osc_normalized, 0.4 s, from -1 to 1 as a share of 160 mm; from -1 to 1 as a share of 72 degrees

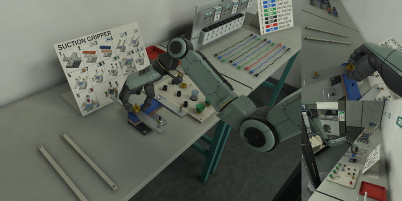R 385 -486 105, 5 0 -100, 95 -31 5, 33, tips 20 30 149, 31 82 150, 9 82 150, -13 48 80. Base. Camera 611 142 669, -32 -71 -62, -93 36 6

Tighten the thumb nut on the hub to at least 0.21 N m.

[0.000, -0.006, 0.000, -0.004, 0.000, 0.465, 0.87, 0.001, 0.068, 0.000, 0.001, -0.065, 0.000, 0.000, -0.049, 0.000, 0.000, 0.000, 0.000, 0.000, 0.000, 0.000]
